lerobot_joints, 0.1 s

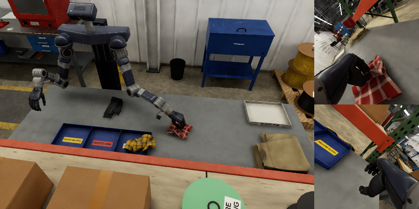R joints 55 26 -40 119 26 -89 -1, 481 -281 163, 18 2 -98, 98 4 18, 50, tips 15 14 124, 21 79 126, 4 79 125, -13 80 122, -27 81 110. L joints 43 37 9 62 -27 -53 29, 447 699 32, 7 23 -97, -27 -93 -24, 0, tips 15 -42 122, 21 -57 125, 4 -57 124, -13 -54 122, -27 -56 109. Torso joints 591. Base. Camera 1393 688 1183, -71 -11 -70, -14 99 -2
{"right_j1.pos": 54.7, "right_j2.pos": 26.4, "right_j3.pos": -40.1, "right_j4.pos": 118.6, "right_j5.pos": 26.1, "right_j6.pos": -89.3, "right_j7.pos": -0.6, "right_grip.pos": 52, "right_thumb_x.pos": 14.6, "right_thumb_y.pos": 14.5, "right_thumb_z.pos": 124.2, "right_index_x.pos": 21.1, "right_index_y.pos": 79.2, "right_index_z.pos": 125.5, "right_middle_x.pos": 3.8, "right_middle_y.pos": 79.4, "right_middle_z.pos": 125.3, "right_ring_x.pos": -12.7, "right_ring_y.pos": 79.7, "right_ring_z.pos": 121.6, "right_little_x.pos": -27.3, "right_little_y.pos": 81.5, "right_little_z.pos": 109.5, "left_j1.pos": 43.1, "left_j2.pos": 37.0, "left_j3.pos": 8.9, "left_j4.pos": 62.4, "left_j5.pos": -27.4, "left_j6.pos": -52.5, "left_j7.pos": 28.8, "left_grip.pos": 0, "left_thumb_x.pos": 14.5, "left_thumb_y.pos": -42.1, "left_thumb_z.pos": 121.9, "left_index_x.pos": 20.7, "left_index_y.pos": -57.1, "left_index_z.pos": 124.5, "left_middle_x.pos": 3.6, "left_middle_y.pos": -57.0, "left_middle_z.pos": 124.1, "left_ring_x.pos": -12.6, "left_ring_y.pos": -54.1, "left_ring_z.pos": 122.1, "left_little_x.pos": -27.2, "left_little_y.pos": -55.9, "left_little_z.pos": 109.3, "t1.pos": 591.1, "forward.pos": 0.0, "left.pos": 0.0, "turn_left.pos": 0.0}

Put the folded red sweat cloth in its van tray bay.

{"right_j1.pos": 54.7, "right_j2.pos": 26.4, "right_j3.pos": -40.1, "right_j4.pos": 118.6, "right_j5.pos": 26.1, "right_j6.pos": -89.3, "right_j7.pos": -0.6, "right_grip.pos": 52, "right_thumb_x.pos": 14.8, "right_thumb_y.pos": 14.5, "right_thumb_z.pos": 124.2, "right_index_x.pos": 21.1, "right_index_y.pos": 78.7, "right_index_z.pos": 125.5, "right_middle_x.pos": 3.9, "right_middle_y.pos": 79.3, "right_middle_z.pos": 125.2, "right_ring_x.pos": -12.7, "right_ring_y.pos": 79.5, "right_ring_z.pos": 121.7, "right_little_x.pos": -27.3, "right_little_y.pos": 81.6, "right_little_z.pos": 109.5, "left_j1.pos": 43.9, "left_j2.pos": 38.5, "left_j3.pos": 8.8, "left_j4.pos": 59.6, "left_j5.pos": -28.3, "left_j6.pos": -50.1, "left_j7.pos": 29.5, "left_grip.pos": 0, "left_thumb_x.pos": 17.0, "left_thumb_y.pos": -55.6, "left_thumb_z.pos": 116.1, "left_index_x.pos": 20.2, "left_index_y.pos": -48.2, "left_index_z.pos": 121.3, "left_middle_x.pos": 4.1, "left_middle_y.pos": -53.8, "left_middle_z.pos": 123.2, "left_ring_x.pos": -12.6, "left_ring_y.pos": -53.9, "left_ring_z.pos": 122.0, "left_little_x.pos": -27.2, "left_little_y.pos": -55.8, "left_little_z.pos": 109.4, "t1.pos": 591.1, "forward.pos": -0.2, "left.pos": -0.1, "turn_left.pos": 0.0}
